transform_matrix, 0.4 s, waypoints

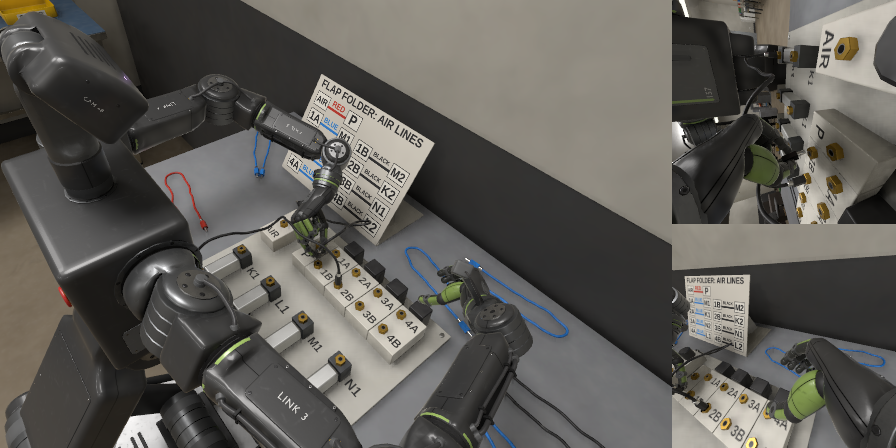R 468 -333 158, -11 67 -73, 99 17 1, 60, tips 15 10 125, 21 84 125, 4 85 125, -12 85 122, -28 87 110. L 380 -77 96, -18 -71 -68, 97 -24 0, 2, tips 17 -35 124, 20 -57 126, 7 -45 63, -10 -43 56, -22 -42 51. Base. Camera -28 -564 826, 48 51 -71, 76 -64 6
right matrix: -0.127 0.986 -0.110 0.468 0.720 0.168 0.673 -0.333 0.682 0.007 -0.731 0.158; gripper: 0.060; thumb: 0.015 0.010 0.125; index: 0.021 0.084 0.125; middle: 0.004 0.085 0.125; ring: -0.012 0.085 0.122; little: -0.028 0.087 0.110
left matrix: 0.160 0.971 -0.180 0.380 0.657 -0.241 -0.714 -0.077 -0.737 -0.004 -0.676 0.096; gripper: 0.002; thumb: 0.017 -0.035 0.124; index: 0.020 -0.057 0.126; middle: 0.007 -0.045 0.063; ring: -0.010 -0.043 0.056; little: -0.022 -0.042 0.051
base: 0.000 0.000 0.000

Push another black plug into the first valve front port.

left matrix: 0.159 0.971 -0.178 0.380 0.658 -0.239 -0.714 -0.079 -0.736 -0.003 -0.677 0.095; gripper: 0.000; thumb: 0.019 -0.066 0.109; index: 0.023 -0.026 0.109; little: -0.021 -0.042 0.051
